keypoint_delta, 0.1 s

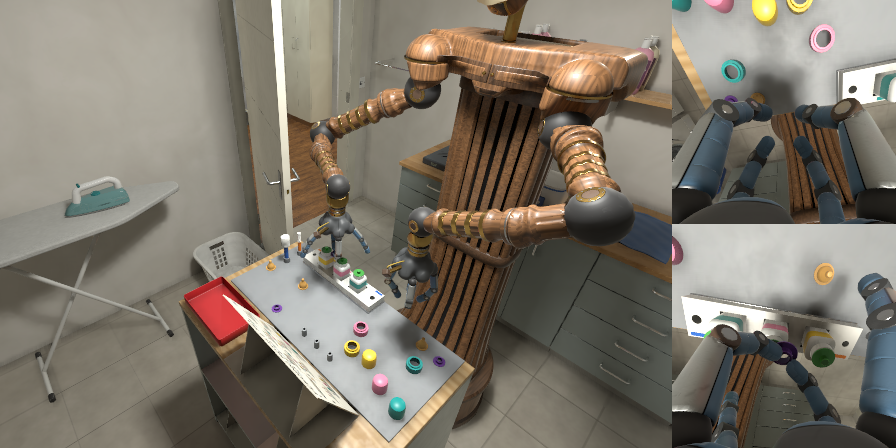R 17 900 1103, -1 100 -1, -14 0 99, 15, tips 0 -17 163, 121 0 174, 0 18 163, -122 0 175. L 249 863 851, 0 100 0, -97 0 24, 47, tips 0 34 179, 34 0 179, -1 -33 179, -34 0 179. Base. Camera 1058, 1 57 82, 100 -2 0

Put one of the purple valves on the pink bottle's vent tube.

R523509501501500515505499487t500503497i500500500m500494496r500500500 L500500500496501501505501499t500500500i500500500m500501500r500500500 B500500500
